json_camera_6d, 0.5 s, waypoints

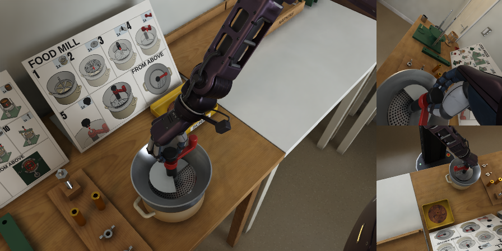R -42 62 705, 0 61 79, -93 30 -23, 28, tips 12 18 104, 21 58 105, 5 58 105, -9 36 47, -18 35 43. Base. Camera 804, 0 -61 -79
{"arm": {"position": [-0.042, 0.062, 0.705], "rotation": [0.378, 0.734, -0.565, -0.926, 0.300, -0.230], "gripper": 0.028, "thumb": [0.012, 0.018, 0.104], "index": [0.021, 0.058, 0.105], "middle": [0.005, 0.058, 0.105], "ring": [-0.009, 0.036, 0.047], "little": [-0.018, 0.035, 0.043]}, "base": [0.000, 0.000, 0.000]}

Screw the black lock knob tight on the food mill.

{"arm": {"position": [-0.043, 0.063, 0.704], "rotation": [-0.330, 0.749, -0.574, -0.944, -0.262, 0.200], "gripper": 0.013, "thumb": [0.017, 0.046, 0.095], "index": [0.019, 0.045, 0.102], "middle": [0.005, 0.046, 0.100], "ring": [-0.009, 0.036, 0.047], "little": [-0.018, 0.035, 0.043]}, "base": [0.000, 0.000, 0.000]}
